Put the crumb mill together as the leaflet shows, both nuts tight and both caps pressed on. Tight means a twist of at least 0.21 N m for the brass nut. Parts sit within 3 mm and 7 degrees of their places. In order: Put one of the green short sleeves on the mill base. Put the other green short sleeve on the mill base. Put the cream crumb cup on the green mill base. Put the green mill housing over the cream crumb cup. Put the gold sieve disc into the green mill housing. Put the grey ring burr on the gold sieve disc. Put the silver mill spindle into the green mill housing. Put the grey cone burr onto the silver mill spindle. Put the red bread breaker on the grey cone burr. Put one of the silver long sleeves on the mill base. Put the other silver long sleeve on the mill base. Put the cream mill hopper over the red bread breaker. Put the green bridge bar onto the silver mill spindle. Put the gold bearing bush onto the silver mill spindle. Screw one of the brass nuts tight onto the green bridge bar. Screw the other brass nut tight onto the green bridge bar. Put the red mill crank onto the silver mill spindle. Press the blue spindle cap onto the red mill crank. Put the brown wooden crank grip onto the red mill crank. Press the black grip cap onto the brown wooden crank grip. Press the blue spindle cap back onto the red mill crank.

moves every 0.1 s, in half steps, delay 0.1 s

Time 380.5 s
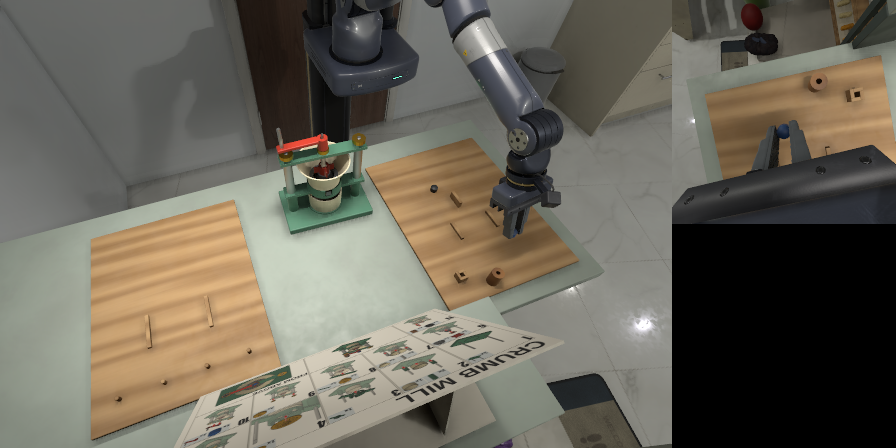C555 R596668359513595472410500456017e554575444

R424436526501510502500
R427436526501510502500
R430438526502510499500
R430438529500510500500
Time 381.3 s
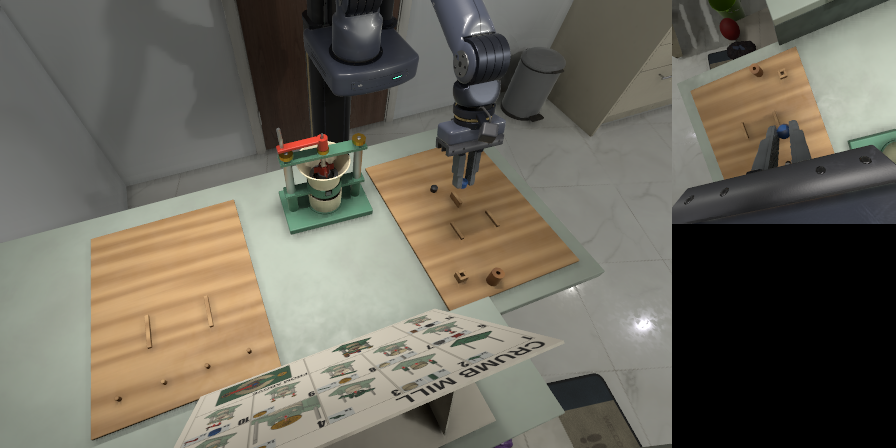C555 R563642371508595471404500472016e536547460

R414458532501522502500
R413460531501522502500
R413462531500522500500
R413462531500524500500
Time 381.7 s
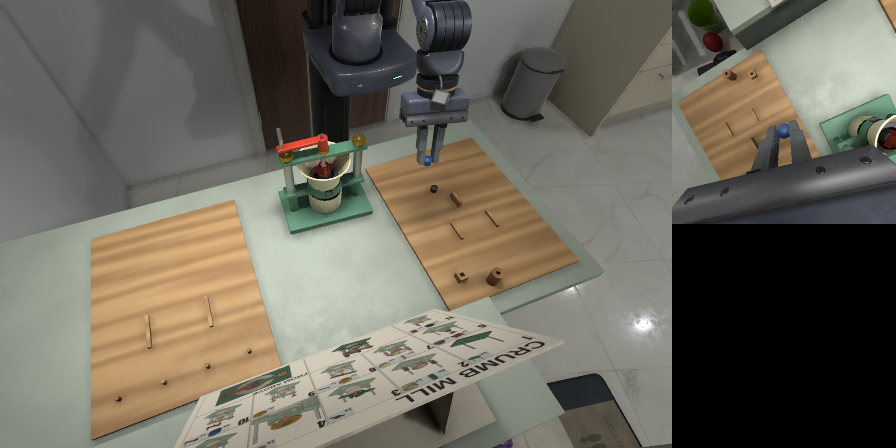C555 R544633378504595470401500488017e527538469

R411462529501524502500
R411464529501524502500
R413464528500526500500
R414468526500526500500
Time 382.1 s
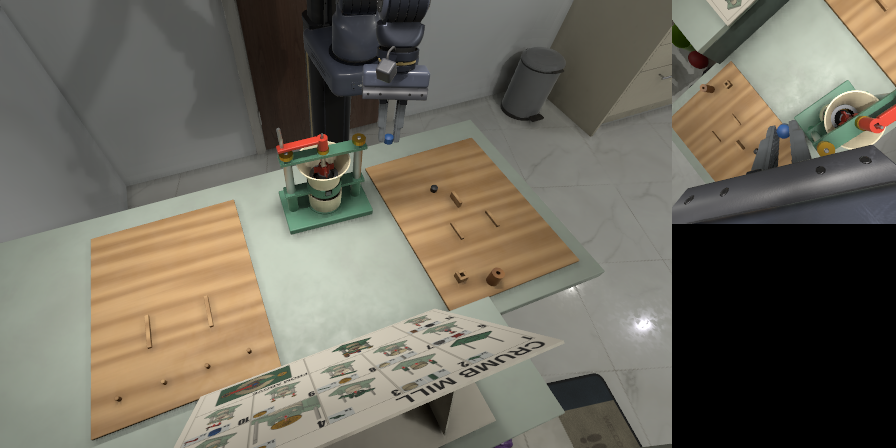C555 R525625384498595470400500506017e520533478

R422484523500524500500
R429500522501524502500
R435512522501524502500
R440518520500522500500
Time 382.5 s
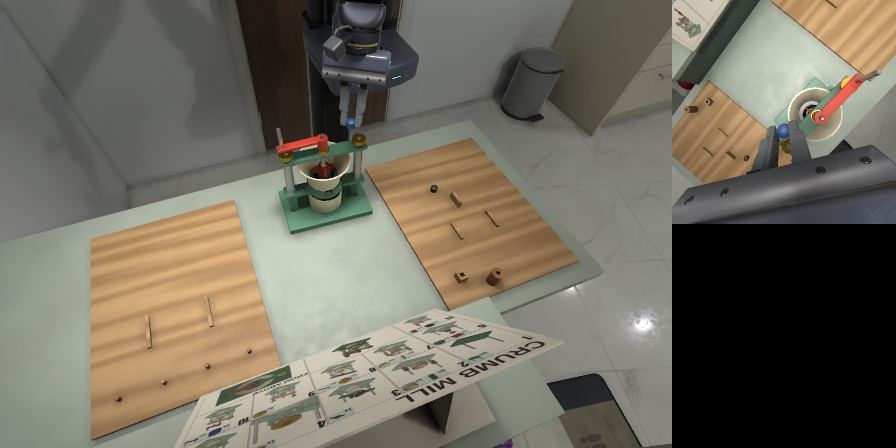C555 R508621389493595471403500525017e516530483

R449518518500518500500
R462516514500514500500
R477518510500510500500
R491518502
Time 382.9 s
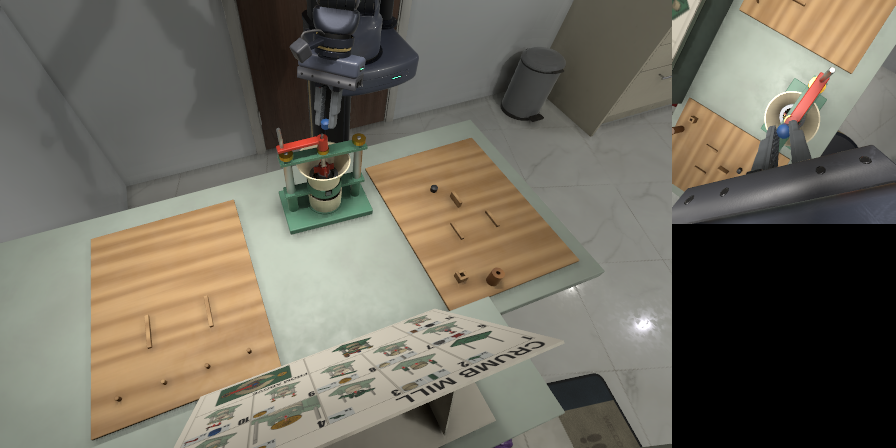C555 R496626393489595472408501540017e513530483

R498512501
hold
R500500500
R500500500
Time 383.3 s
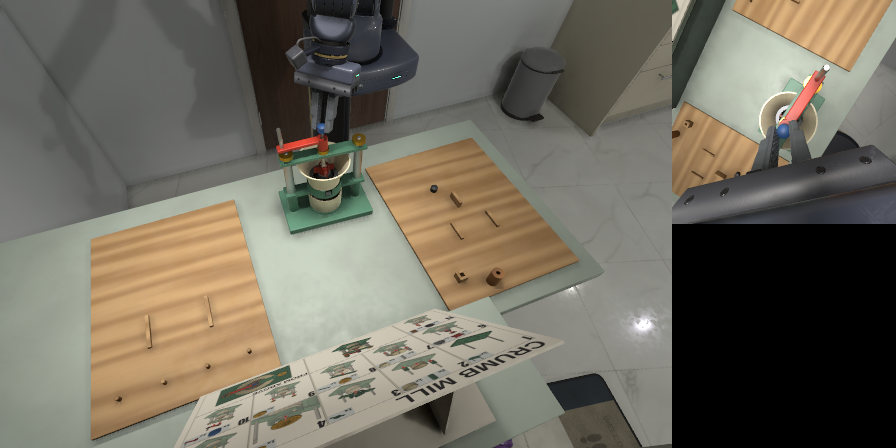C555 R495628393488595472409501540017e512531482

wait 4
R501500502
hold
R501500502
hold
hold
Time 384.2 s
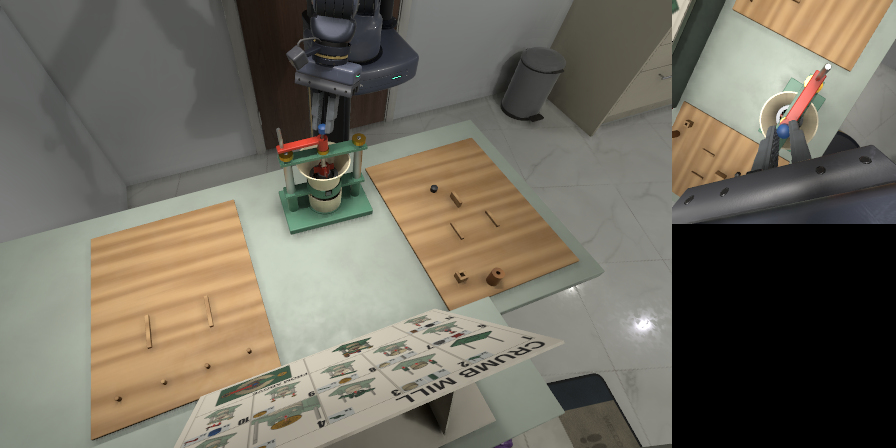C555 R496628393488595472409501540017e513531482

R500500503
R498500504
R498500504
hold
R500502503
R498504501
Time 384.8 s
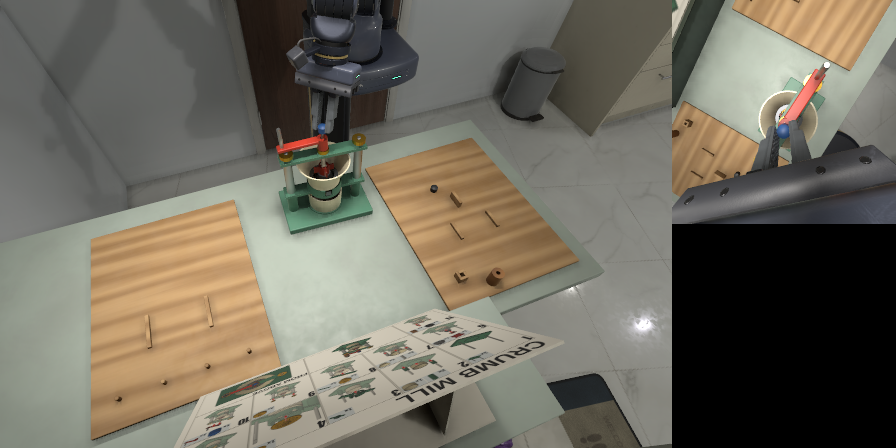C555 R495628394488595472409501540017e513531483

R500504500
R500504500
R501506502
R500506503
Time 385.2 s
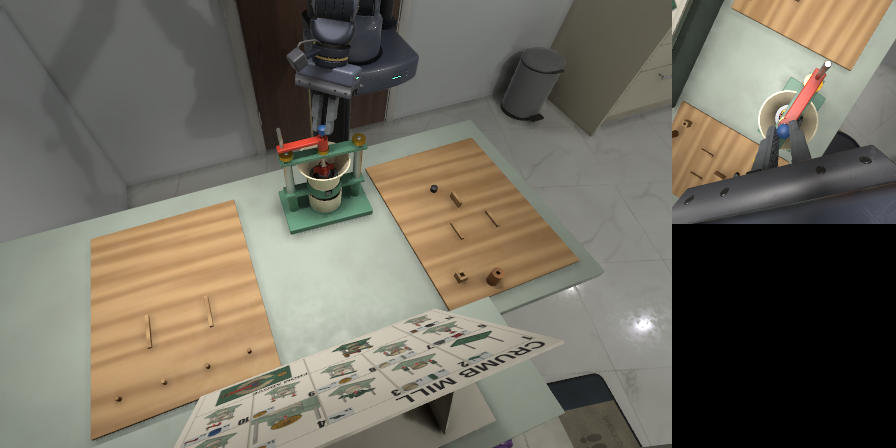C555 R496629393488595472409501540017e512531482

R498506501
R500508500
hold
hold
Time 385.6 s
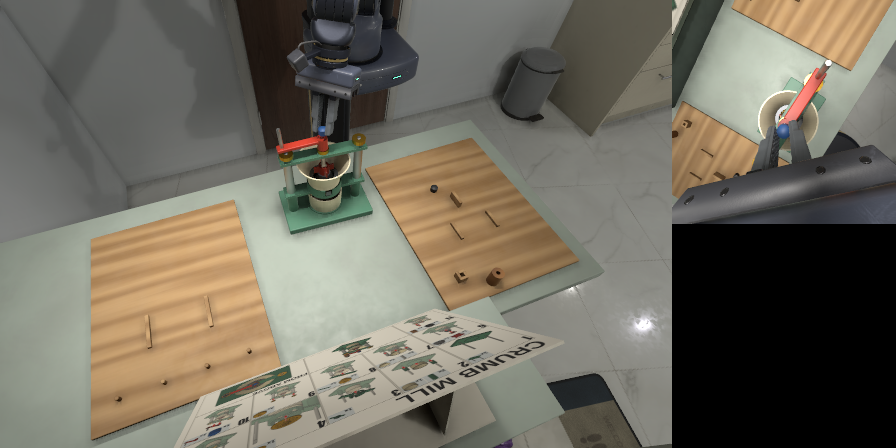C555 R496630393488595472409501540017e512531482

hold
R497506503
hold
R496508501
hold
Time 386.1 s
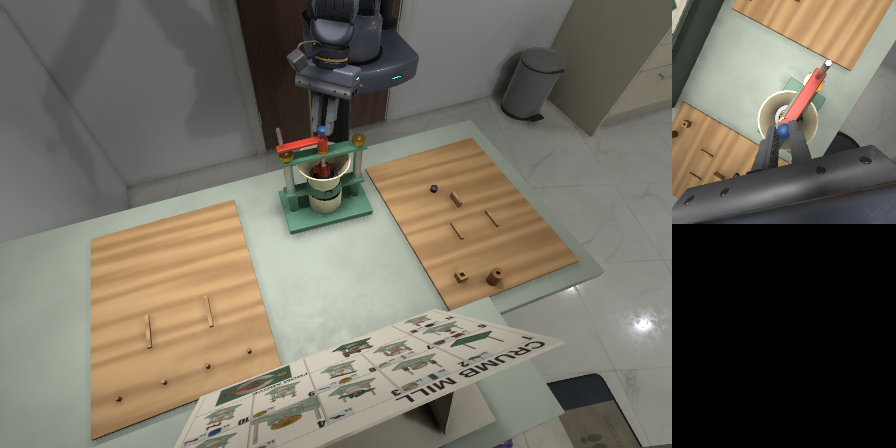C555 R495630394488595472409501540017e512531482

R498508501
hold
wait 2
R500510503
R501512502
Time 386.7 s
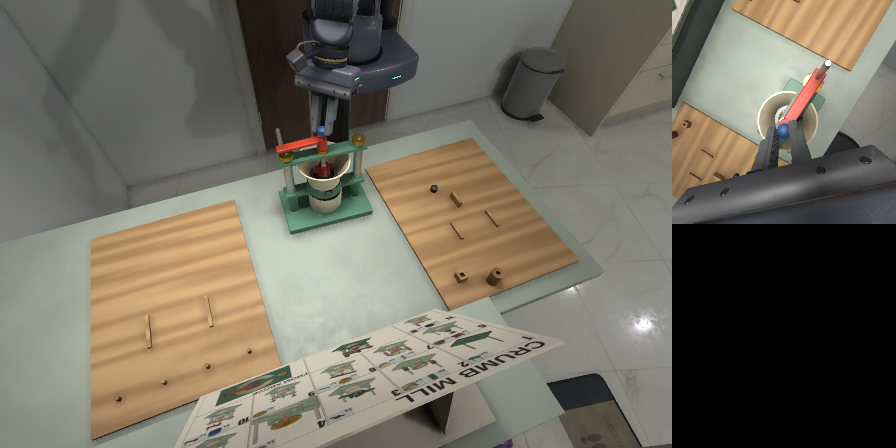C555 R495630393488595472409501540017e512531482

R501514502
hold
R499512498
hold
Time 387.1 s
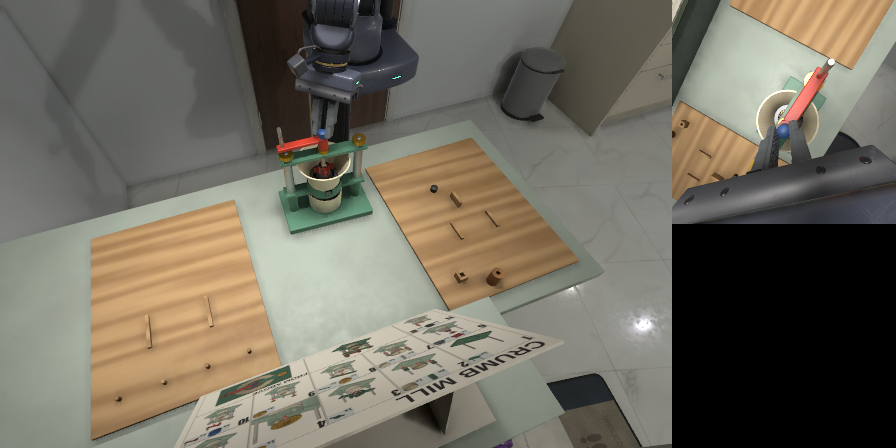C555 R495632393488595473409501540017e512531481

R498502501
R498504501
R500506503
hold
hold
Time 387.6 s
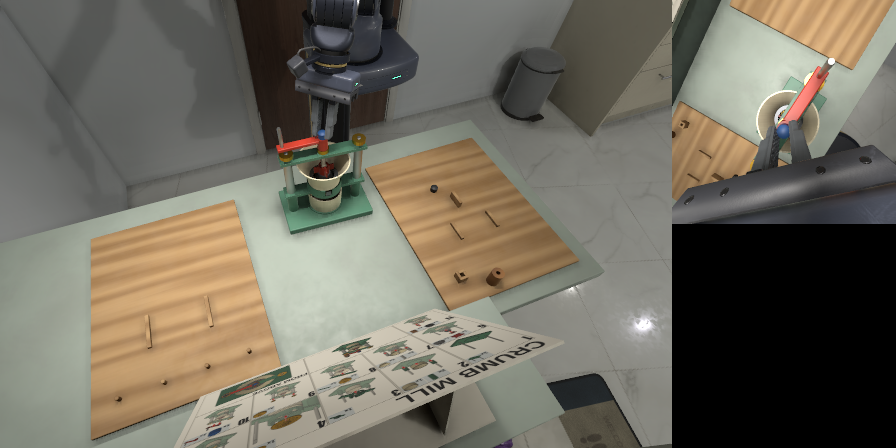C555 R495632393488595472409501540017e512531481

hold
R500510503
R500512503
R500514503
hold
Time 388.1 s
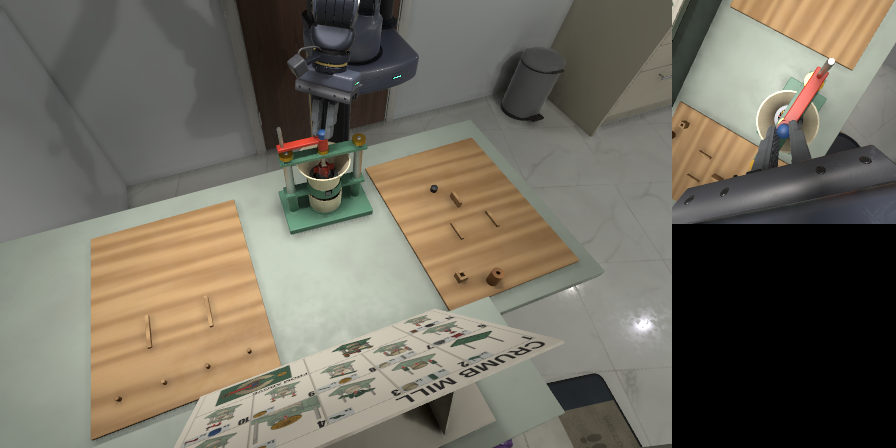C555 R495632393488595471409501540017e512531481

R500516503
R500518503
hold
R500518503503500500500
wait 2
R500512503
R498508504
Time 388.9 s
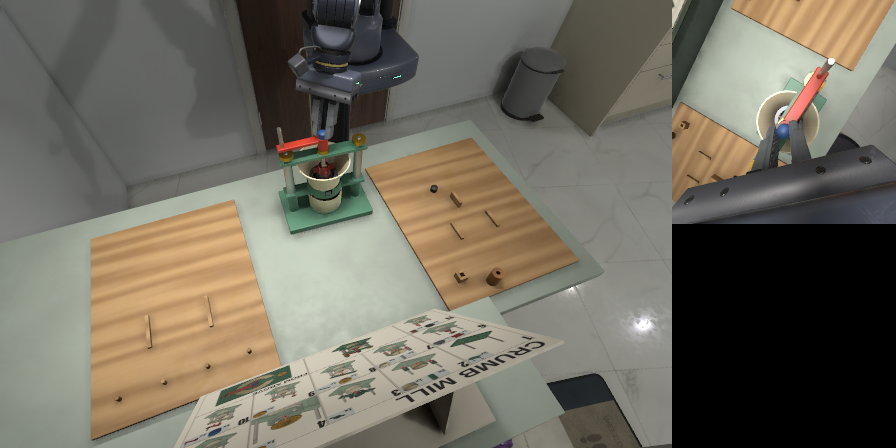C555 R495632393488595471409501540017e512531481

R500502503
R500498503502500499517
R498498501
hold
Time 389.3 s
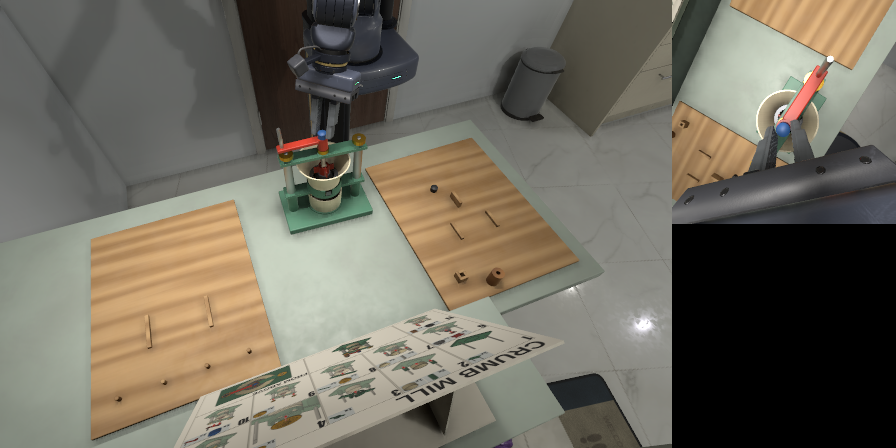C555 R495632394488595472409501540030e512531481

hold
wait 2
R498496501
R498492501
R501480502
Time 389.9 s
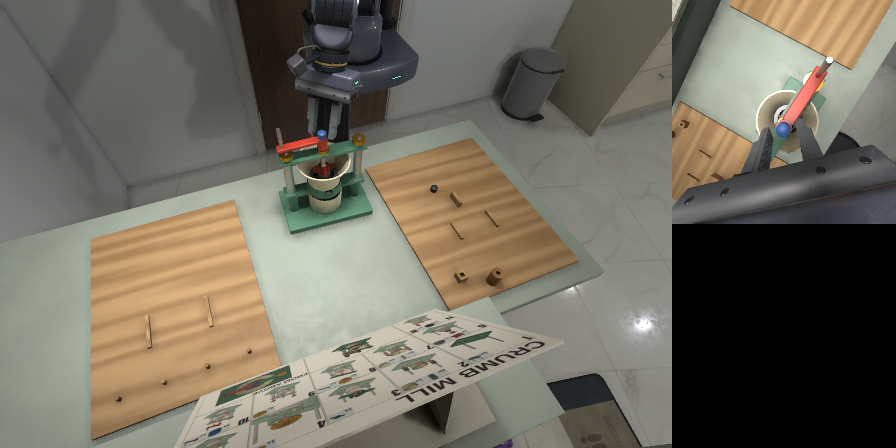C555 R495632394488595472409501540034e512531481

R504470499500498500504
R515470493500494500500
R528476484498488501503
R549486471497480500500
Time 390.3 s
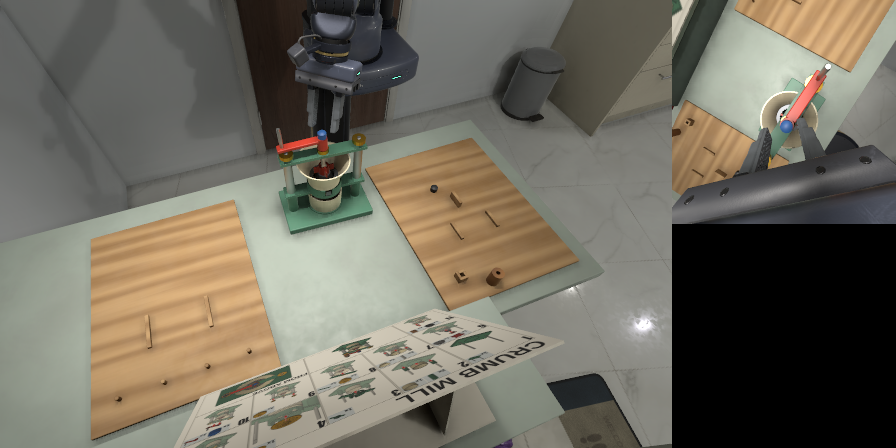C555 R497626392489595472407501537037e513530483

R564494461496474498500
R573500456496472498500
R576502453496472498504
R577508455496472498500
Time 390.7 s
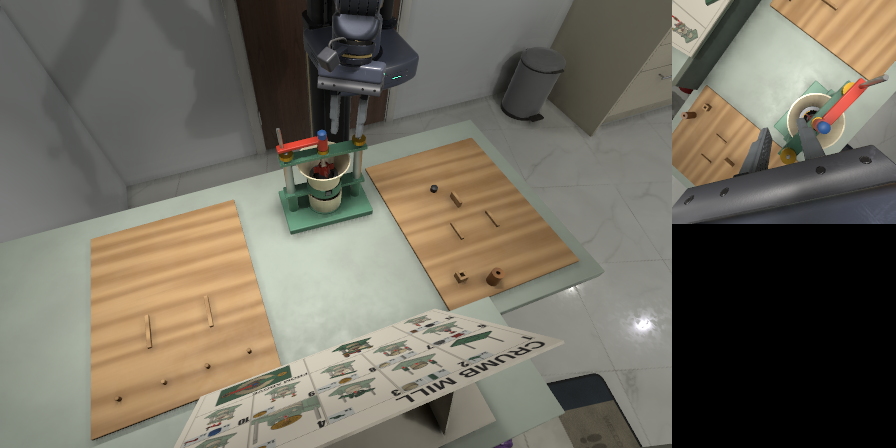C555 R510625385495595468402502521037e516532479

R575516459496474498500
R572528461494478500500
R572538464494482500500
R572544464494482500500
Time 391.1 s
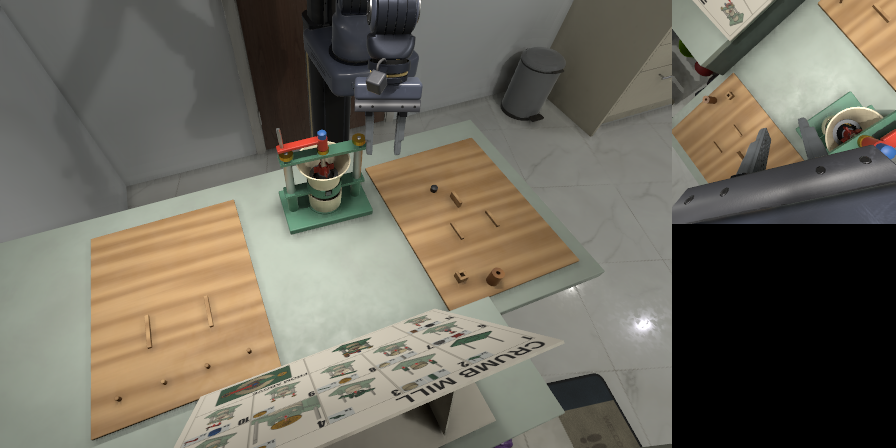C555 R526629375501594465400502502041e521536471

R572546461493482501503
R575546461493482501500
R575546461494484500500
R575548461494484500500
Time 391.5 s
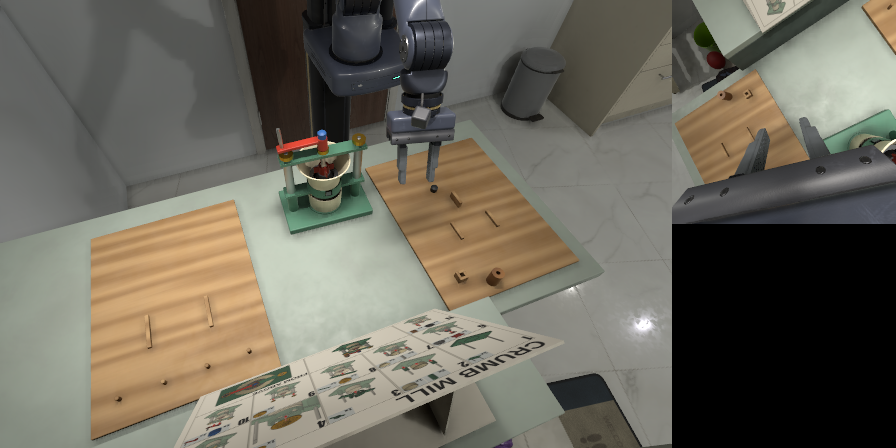C555 R543639366506592462401501488044e527543462

R571548463494484500500
R569548464494486500500
R566546464494486500505
R560544469494488500500
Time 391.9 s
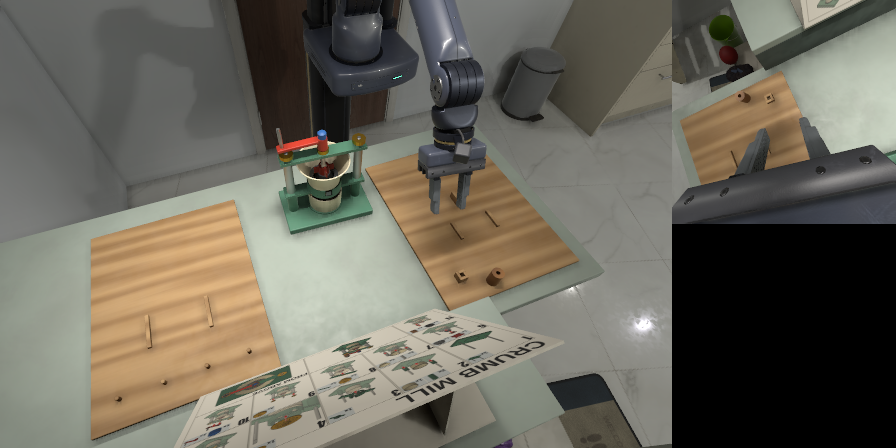C555 R559650358510591459403500477044e535553452

R552544471496492498500
R552544471496492498497
R552544471497494500500
R549544474499494498500
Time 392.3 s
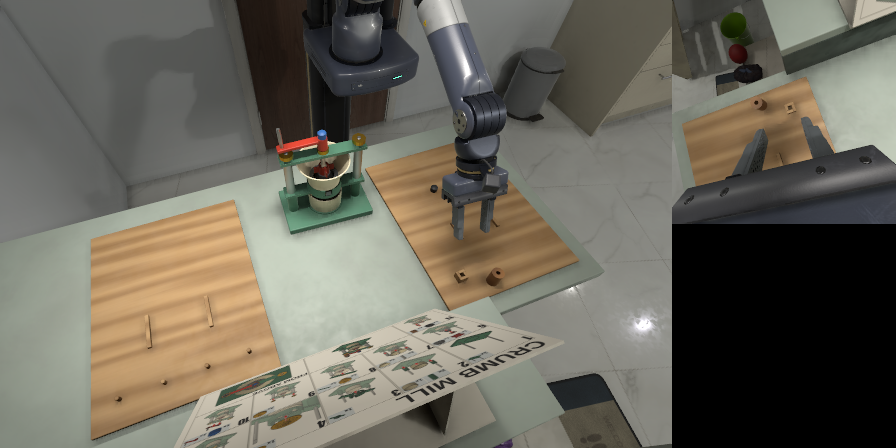C555 R572660350513590458405500469046e541565445

R549546474499494498500
R546542476499494498500
R538536480497494500500
R524522488
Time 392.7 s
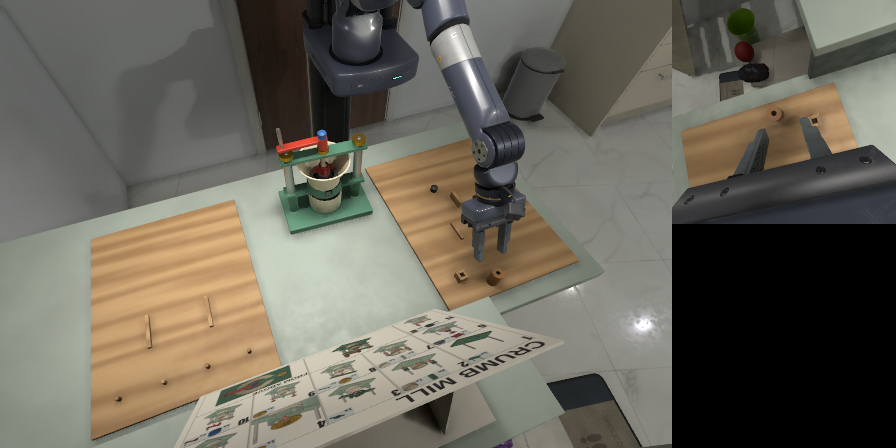C555 R583671344516589458406500465046e547578439

R513510494
hold
hold
hold
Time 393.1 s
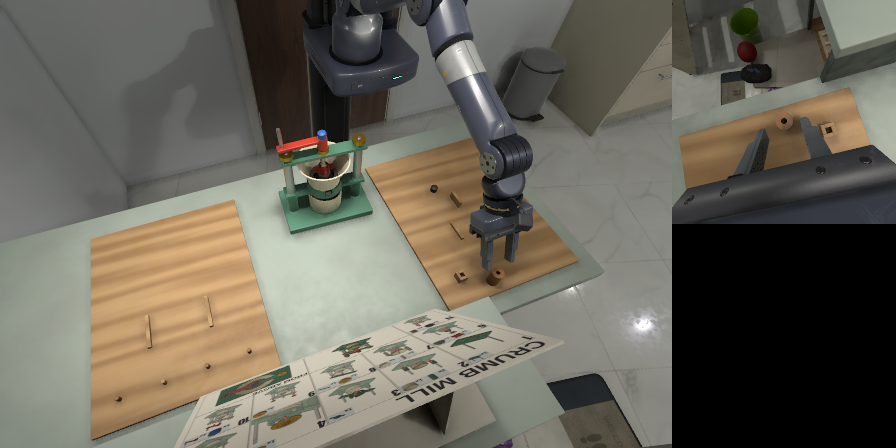C555 R587674342516589457407500464046e549584438

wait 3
R496498501
hold
R498498501
hold
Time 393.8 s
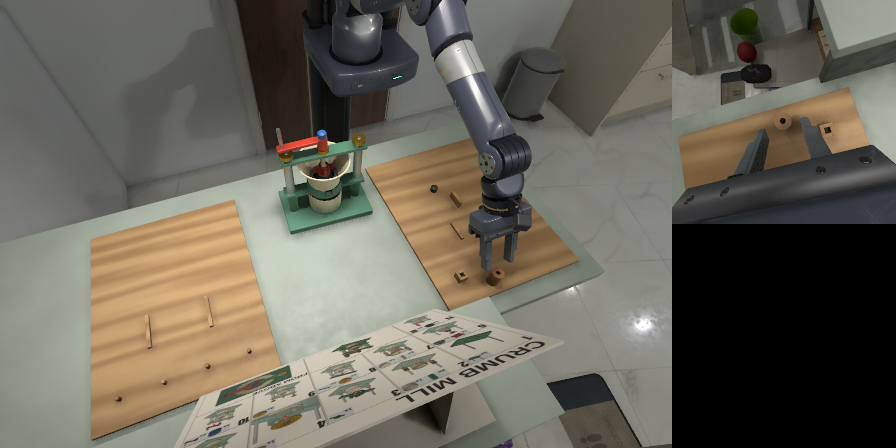C555 R587674342516589457407500464046e549584438

hold
R498500501
R499504498500500500503
R499514496
R501520492502500499493
R502526487
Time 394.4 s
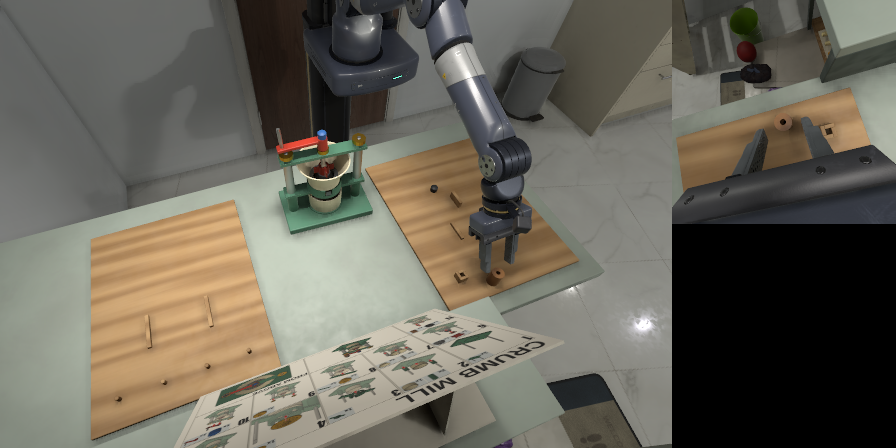C555 R587676342516589458407500464049e549586437

R502528487500500500492
R504528489
R503524492
R502516496499498498500
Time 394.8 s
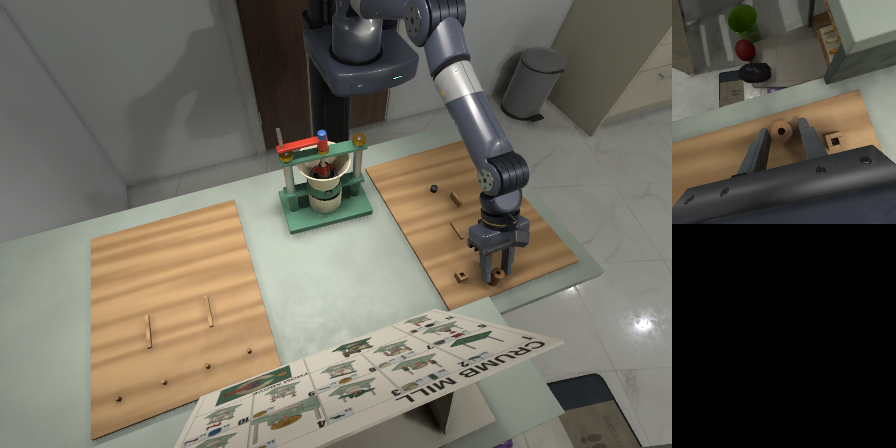C555 R588683338516589458407500464040e550596434

R502506499
hold
hold
hold
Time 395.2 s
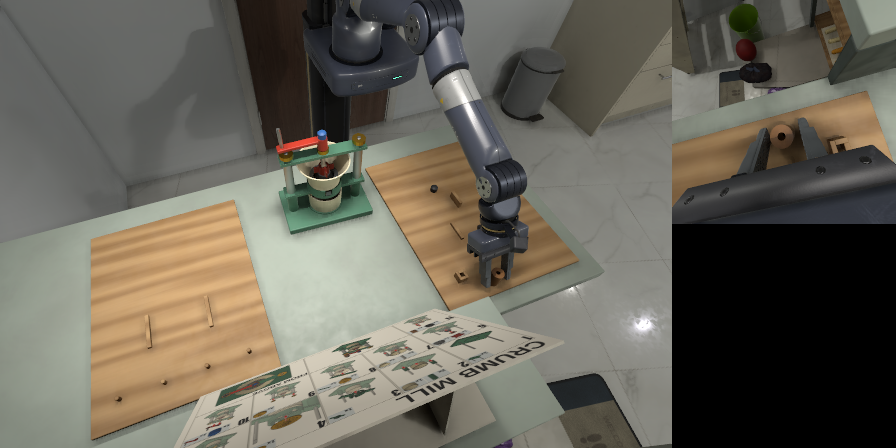C555 R588685338517589458407500463040e550597434

R498498501500500500460
hold
hold
hold
hold
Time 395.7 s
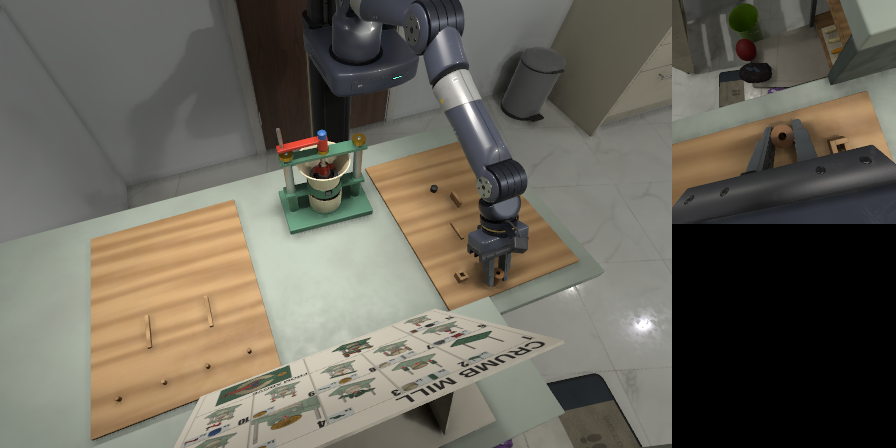C555 R588685338517589458407500463025e550597434

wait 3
R498494501
R498488501
R497472503500502500500
R495456504
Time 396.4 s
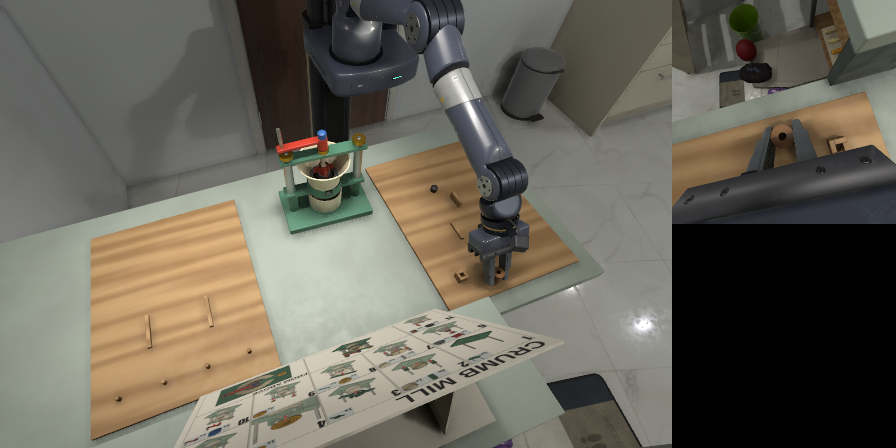C555 R588683338517589458407500463025e550596434

R485444510500502500500
R469438516500502500500
R452432523500504500500
R440432531500506500500
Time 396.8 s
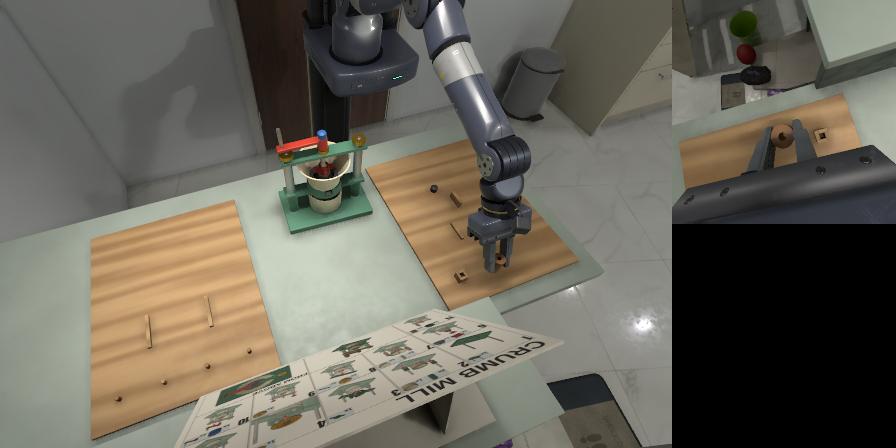C555 R584671340516589457406500465025e548585437

R437430534501506502500
R437430534501506502500
R437432531500506500500
R437432531500508500500
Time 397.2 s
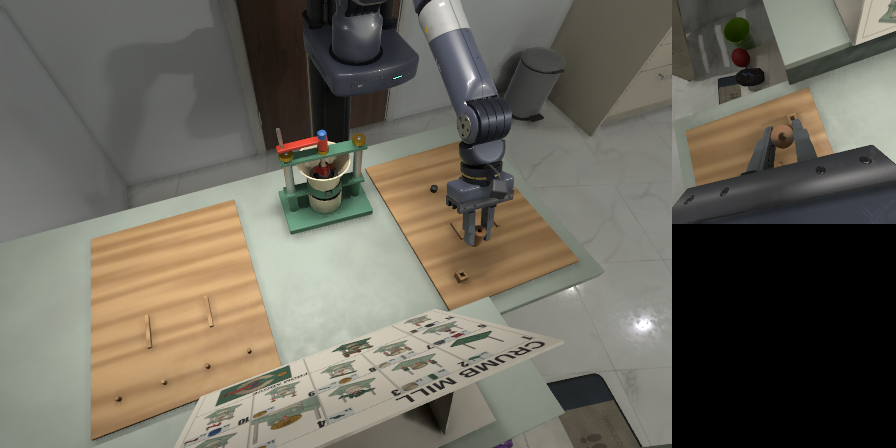C555 R568654348514589456405500470025e539562446

R435432532501508502500
R434432534501506502500
R429440535
R425448536502498499500
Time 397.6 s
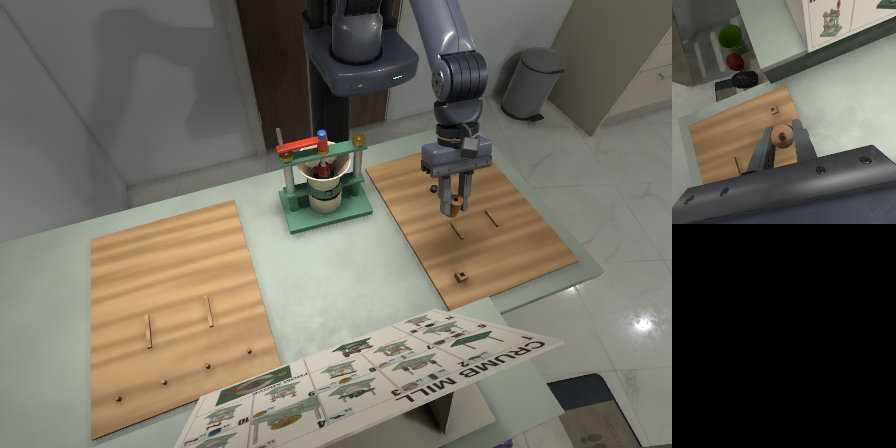C555 R556641354512589456403500474025e533552453

R424450537502496499500
R424452537500494500500
R421454537500494500500
R418458537500494500500
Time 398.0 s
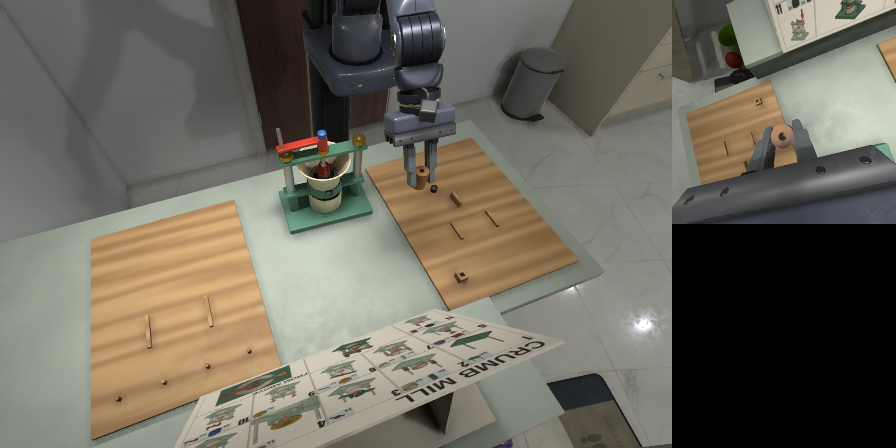C555 R539630362514589456404500471025e524542462

R421458537501494502500
R421458537501494502500
R421458537500496500500
R418458537500496500500
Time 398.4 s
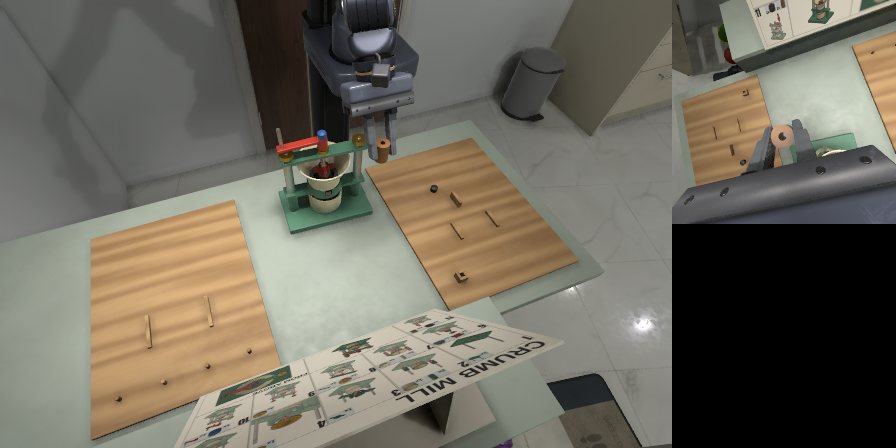C555 R521621370515589457406500466025e516536471

R418460537500496500500
R417464535500496500500
R417476532502496499500
R421490528502496499500
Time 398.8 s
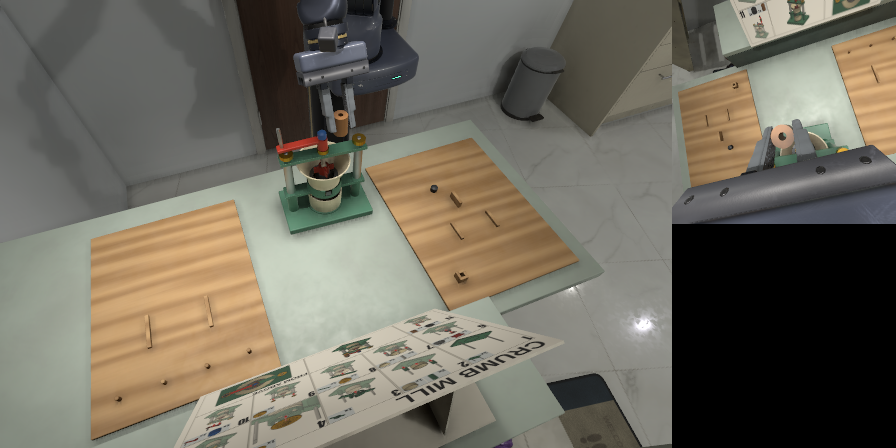C555 R503613378517589458407501463025e510532480

R425500523502494499500
R429506519503494497500
R431508518502494496500
R431506518502494496500
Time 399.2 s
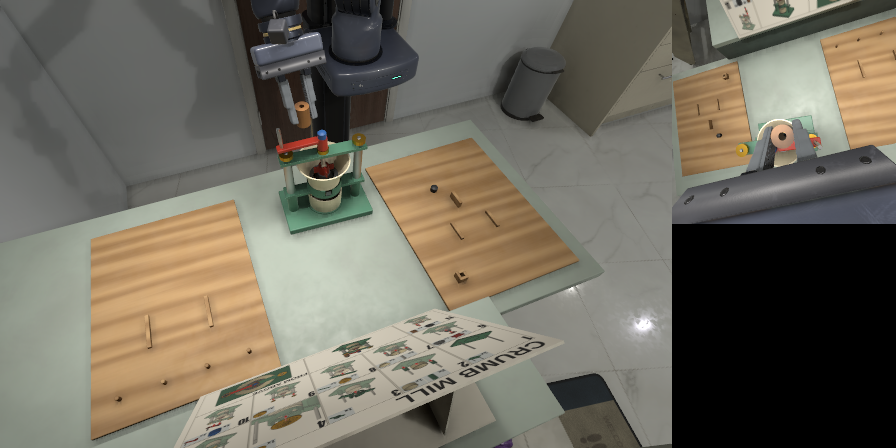C555 R486613382521589460409503459025e504533480

R442508516502494499500
R459512511502496499500
R481514506
R494516502
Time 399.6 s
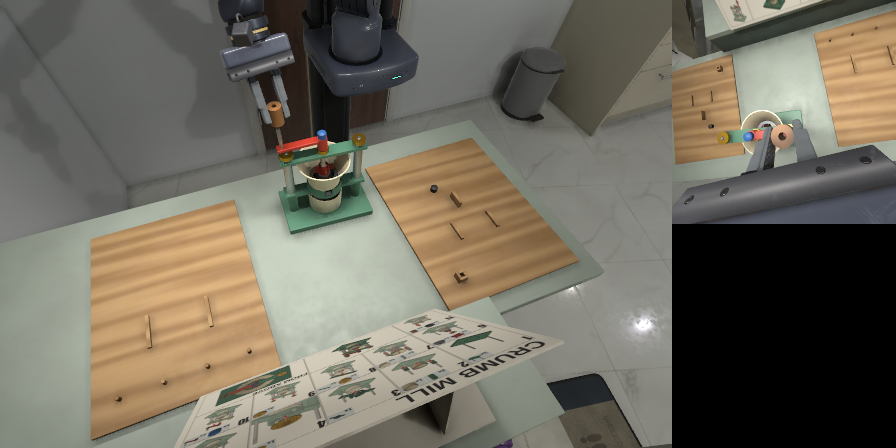C555 R475616385524589462410506456025e497535478

R500510503
R501504502
hold
R501500502
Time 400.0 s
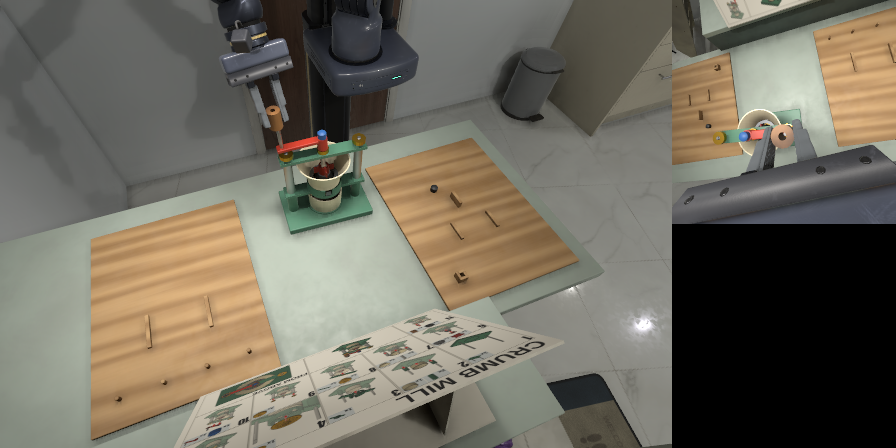C555 R475618385524589462410505456025e497535478

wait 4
R503500503
hold
R503498500
hold
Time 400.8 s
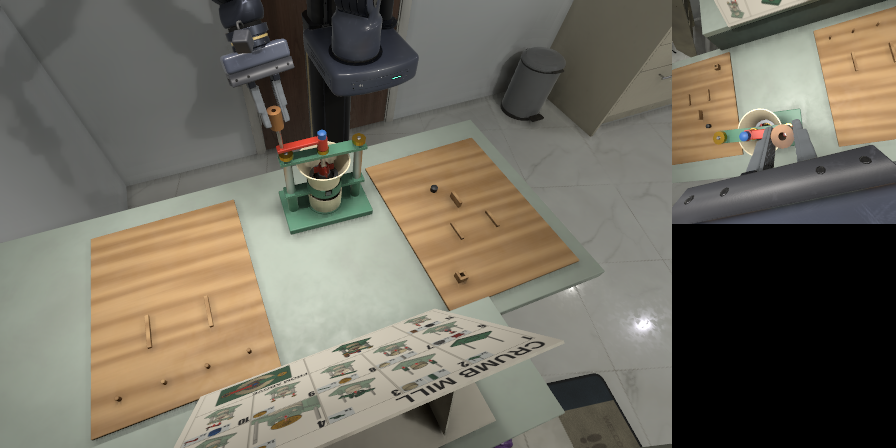C555 R475618385524589462410505456025e497535478

hold
R500500503
R498502504
R500502503
R501502502
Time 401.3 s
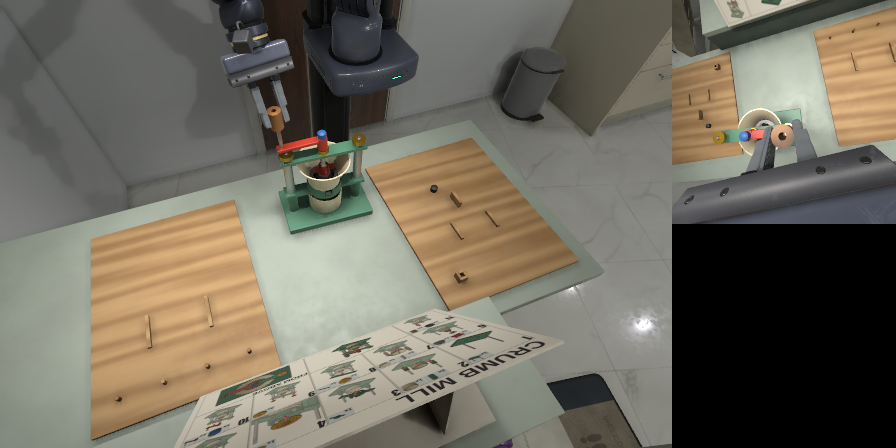C555 R475618385524589462410505456025e497535478

R501504502
R501506502
R501506502
R501506502
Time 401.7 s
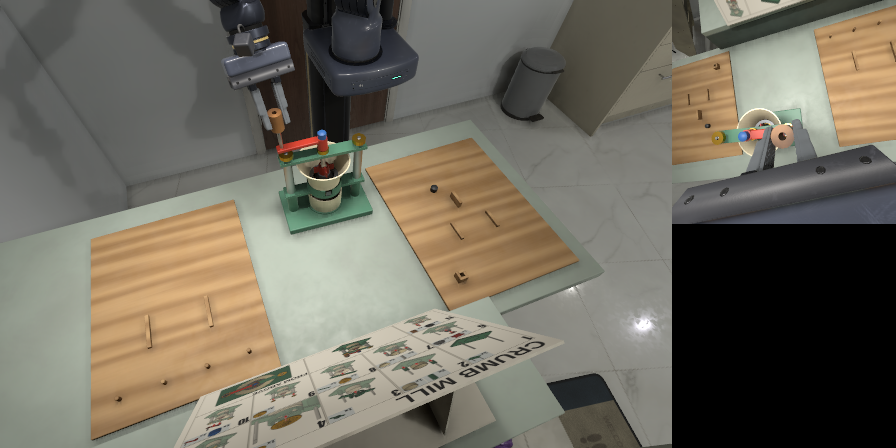C555 R475619385524589462410505456025e497535478

R500506503
R500506503
R501506502
R501506502
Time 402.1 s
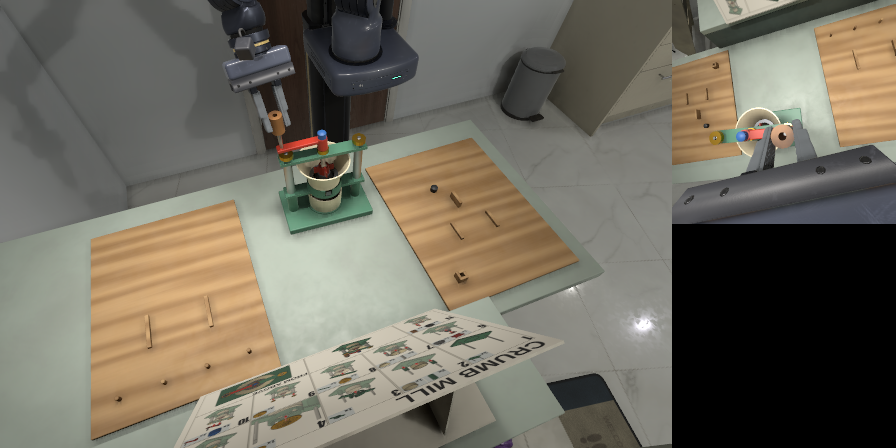C555 R475621386524589462410505456025e497535477

hold
hold
R500500500
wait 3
R500504503
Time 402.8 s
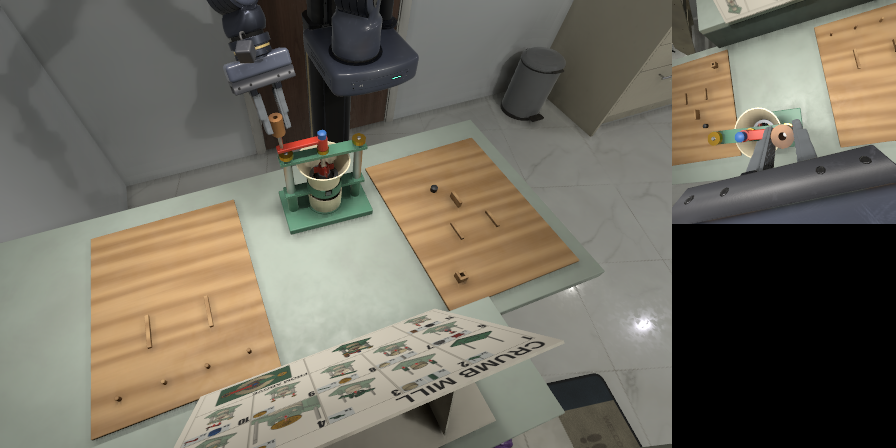C555 R475622385524589462410505456025e497536477

R500512503
R501516502
R501516502
R501516502
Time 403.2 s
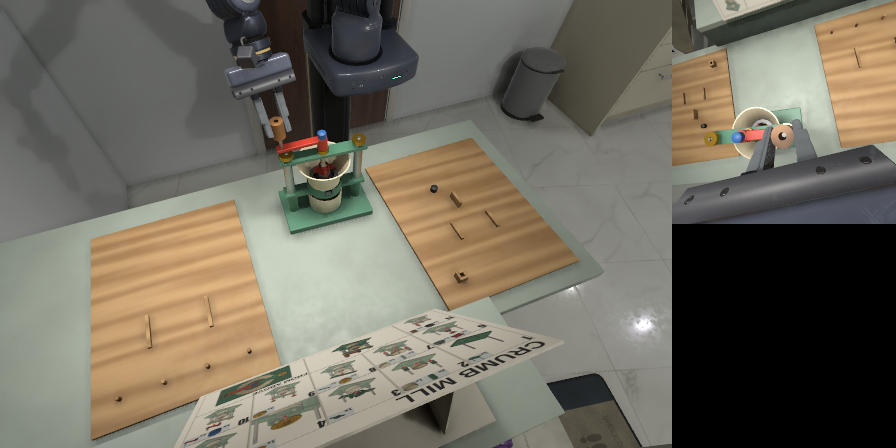C555 R475625386524589462410505456025e496536476

R501516502
R501516502
R501516502
R500514500
